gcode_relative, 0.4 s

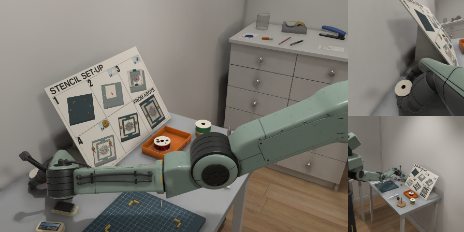R 934 -43 18, 76 -13 -64, -16 -99 0, 30, tips 20 22 148, 20 90 150, 8 52 87, -13 49 77. Camera 422 639 658, 14 -85 -50, -99 -17 0

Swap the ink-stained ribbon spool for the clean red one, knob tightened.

G91 G1 X0.4 Y4.0 Z10.0 A0.0 B0.0 C0.0 S14.3
M100 (thumb) 0.3 -1.6 0.5
M100 (index) 0.2 1.3 0.5
M100 (middle) 0.0 0.1 -4.9
M100 (ring) 0.0 0.1 -4.2
